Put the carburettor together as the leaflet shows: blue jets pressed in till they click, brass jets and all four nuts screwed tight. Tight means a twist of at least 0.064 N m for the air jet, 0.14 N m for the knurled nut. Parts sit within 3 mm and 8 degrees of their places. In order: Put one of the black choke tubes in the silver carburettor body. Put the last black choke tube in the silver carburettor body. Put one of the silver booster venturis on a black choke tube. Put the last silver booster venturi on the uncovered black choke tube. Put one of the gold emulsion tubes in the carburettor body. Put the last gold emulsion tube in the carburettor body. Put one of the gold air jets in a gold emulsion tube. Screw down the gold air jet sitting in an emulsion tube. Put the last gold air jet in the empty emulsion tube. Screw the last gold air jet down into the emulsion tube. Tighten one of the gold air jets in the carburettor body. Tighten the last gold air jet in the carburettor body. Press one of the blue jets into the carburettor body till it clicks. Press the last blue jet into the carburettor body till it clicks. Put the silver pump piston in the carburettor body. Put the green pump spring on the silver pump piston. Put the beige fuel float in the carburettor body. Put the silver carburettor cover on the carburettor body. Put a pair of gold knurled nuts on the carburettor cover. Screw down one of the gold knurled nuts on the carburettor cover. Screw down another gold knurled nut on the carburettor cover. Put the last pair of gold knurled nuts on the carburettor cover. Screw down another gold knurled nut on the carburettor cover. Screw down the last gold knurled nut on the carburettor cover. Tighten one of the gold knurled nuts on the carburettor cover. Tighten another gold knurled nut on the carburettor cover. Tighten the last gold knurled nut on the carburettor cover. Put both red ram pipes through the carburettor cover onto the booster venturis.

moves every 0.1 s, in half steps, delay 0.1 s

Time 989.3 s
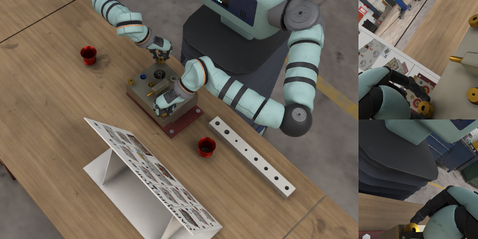C559 R509802485500600500600500506005t514527604i514552606m505537553e457784542 L513803435500600500591501542001t503470604i522450605m506462558e600763409

Lt496501500i505498500
Lt498503500i502497500
Lt503506500i497494500
Lt509507500i491493500
Lt513506500i488495500
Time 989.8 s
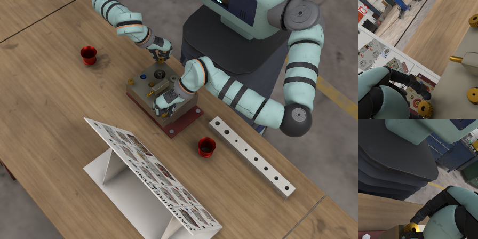C559 R509802485500600500600500506005t514527604i514552606m505537553e457784542 L513803435500600500591501542009t504475605i522445605m506462558e600763409

Lt511502500i490499500
Lt507496499i495505499
Lt503489498i500511498
Lt501486497i502513497
Lt498488497i502512497
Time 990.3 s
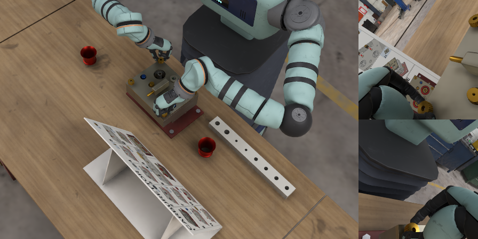C559 R509802485500600500600500506005t514527604i514552606m505537553e457784542 L513803435500600500591501542007t514474604i514447605m506462558e600763409

hold
Lt497488497i502511497
Li503512496
Lt497487496i503512496
Lt498486496i503512496
Lt499486497i502513496
